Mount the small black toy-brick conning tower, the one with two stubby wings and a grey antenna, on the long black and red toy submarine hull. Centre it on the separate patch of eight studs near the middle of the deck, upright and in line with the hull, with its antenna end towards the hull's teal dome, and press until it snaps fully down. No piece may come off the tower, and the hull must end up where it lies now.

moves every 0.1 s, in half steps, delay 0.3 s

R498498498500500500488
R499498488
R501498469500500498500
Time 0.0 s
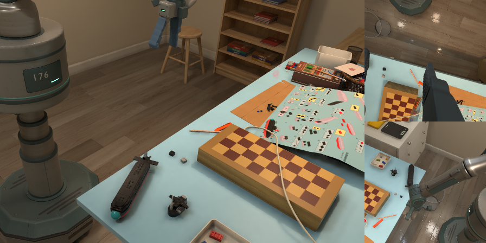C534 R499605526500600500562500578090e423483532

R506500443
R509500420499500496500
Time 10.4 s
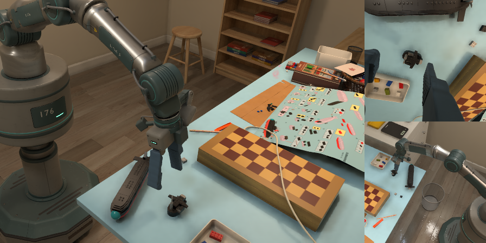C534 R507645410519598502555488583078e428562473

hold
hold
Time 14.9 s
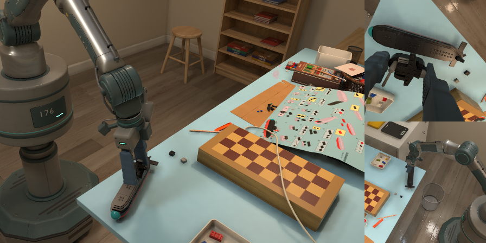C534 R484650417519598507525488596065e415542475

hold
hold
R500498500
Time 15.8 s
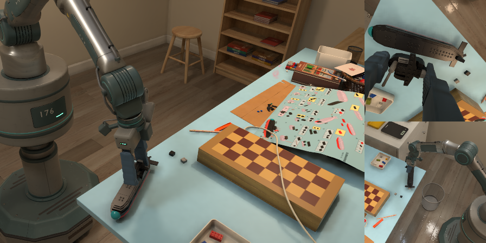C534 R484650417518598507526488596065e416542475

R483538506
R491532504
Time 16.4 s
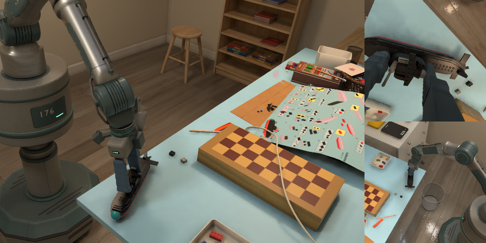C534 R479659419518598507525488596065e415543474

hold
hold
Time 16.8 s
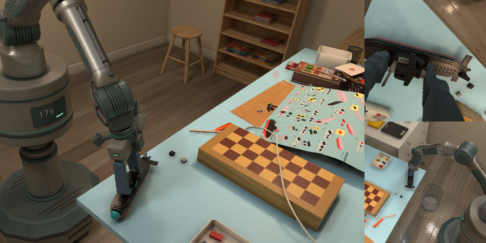C534 R479661419518598507525488596065e415544474

hold
hold
hold
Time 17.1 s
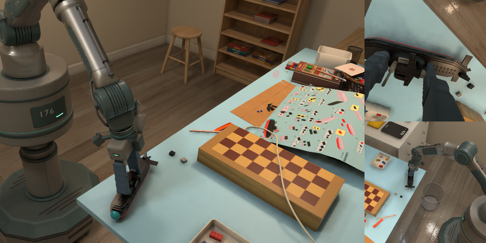C534 R479661419518598507525488596065e415544474

hold
R499490504500500500510
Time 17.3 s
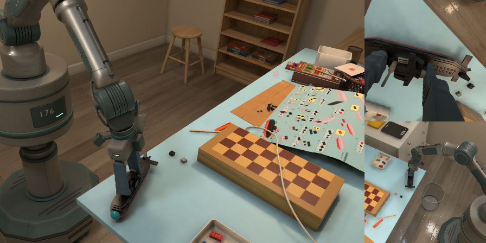C534 R479661419518598507525488596069e415544474

R499480506
R500466508
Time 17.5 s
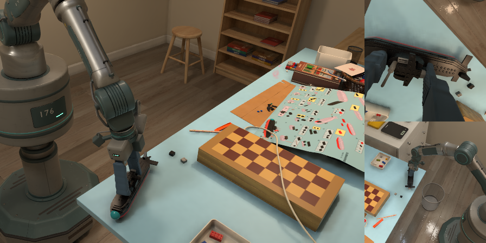C534 R479661419518598507525488596069e415544473

R499454506
R498446502501500506500
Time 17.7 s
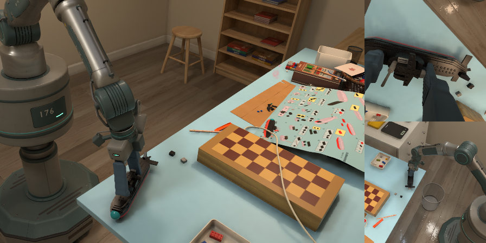C534 R479660419518598507526488596079e415543474

R497448495503500512500
R490470476504498518500
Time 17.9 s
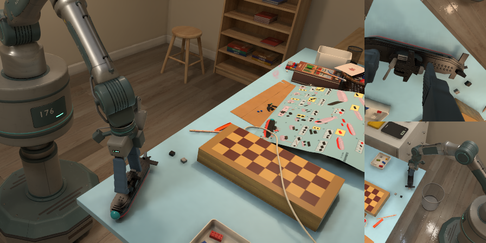C534 R479657419518598507526488596079e415542475

R482494457506496519500
R481516453505498513500
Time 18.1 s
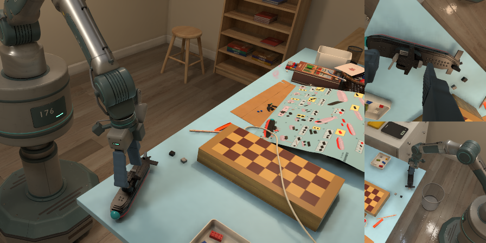C534 R479651420517598508526488596079e414539476

R485524462502500508500
R492524481501500504500
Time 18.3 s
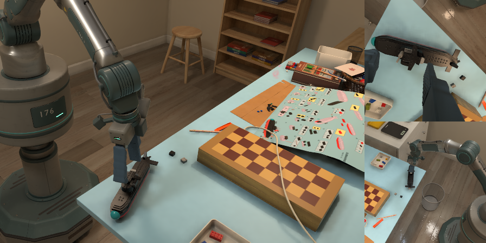C534 R478647417511599509526489596079e415541475

R497520497
R500516502
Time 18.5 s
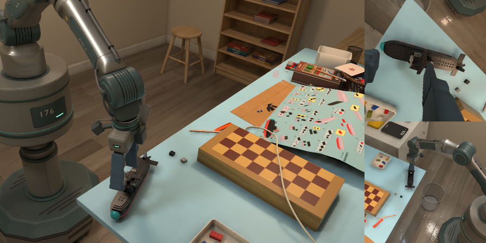C534 R476649411505599511526488596079e416547471

R500510502
R498508502
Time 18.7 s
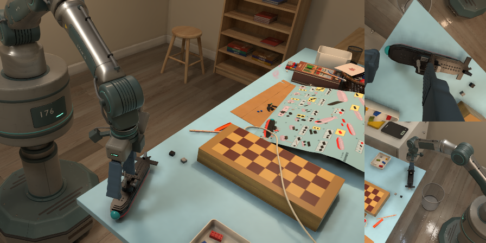C534 R475652409503599512526488596079e417551469

R498506502
R498508502
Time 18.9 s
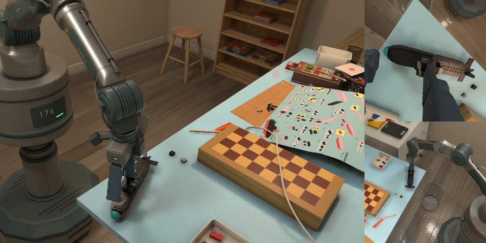C534 R475654409503599512526487596079e417552468

R498510502
hold
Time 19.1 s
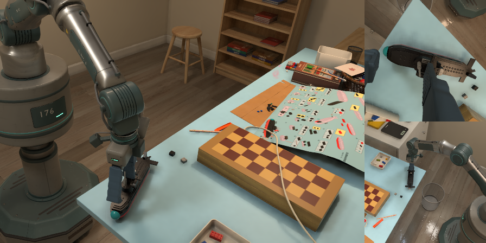C534 R475655409503599512526488596079e417552468

hold
R498506502
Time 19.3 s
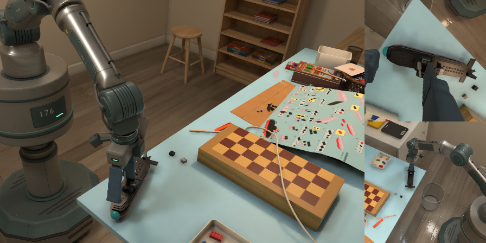C534 R475655409503599512526488596079e417553468

R498498502
R498486502
R499468504
R502442510
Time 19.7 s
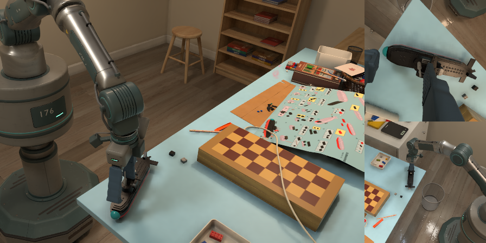C534 R475655409503599512526488596079e417553468

R508424517
R514420526
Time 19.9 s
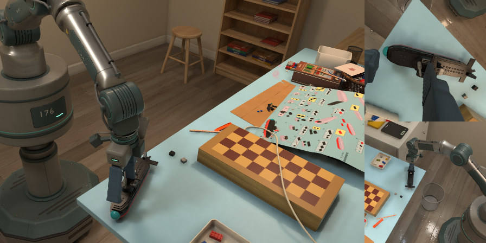C534 R475655409503599512526488596079e417552468

R518428533
R515444531
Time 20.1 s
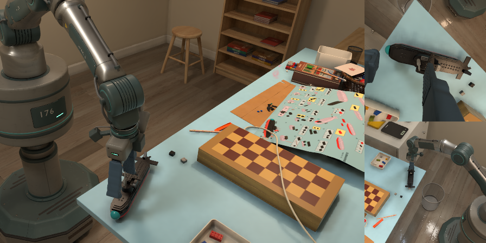C534 R476649409503599512526488596079e416549470

R512462524
R507480513
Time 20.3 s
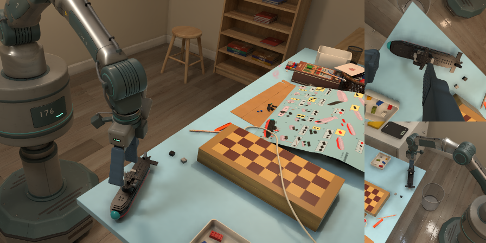C534 R477640412503599512526488596079e416545473

R501492506
hold
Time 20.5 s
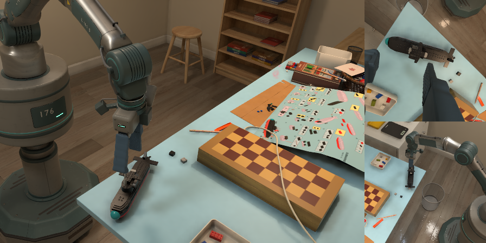C534 R479634415503599511526488596079e416542475

hold
hold
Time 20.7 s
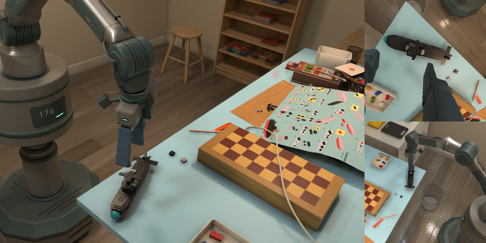C534 R480632416503599511526488596079e416541476

hold
hold
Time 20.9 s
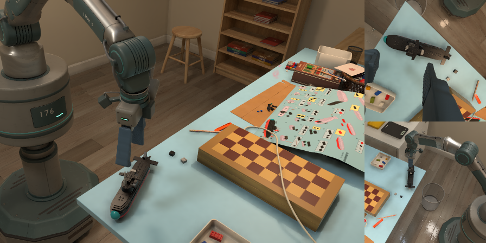C534 R480632417503599512526488596079e416541476

hold
hold
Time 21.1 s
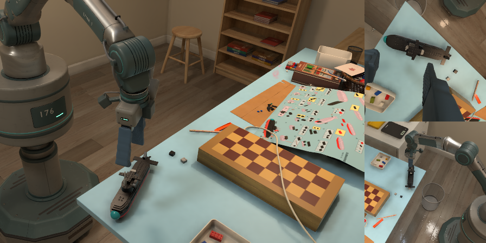C534 R480632417503599512526488596079e416541476

hold
hold
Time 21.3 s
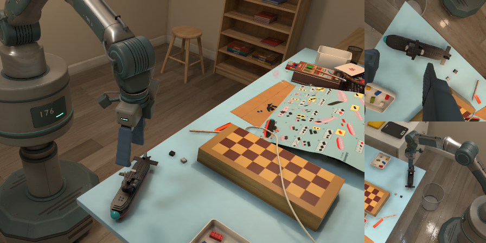C534 R480632417503599512526488596079e416541476

hold
hold
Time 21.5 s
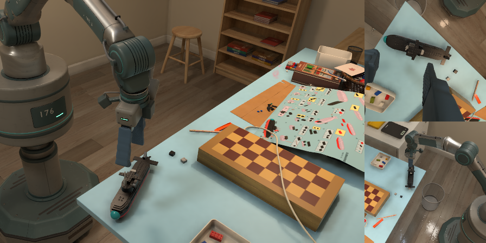C534 R480632417503599512526488596079e416541476

done
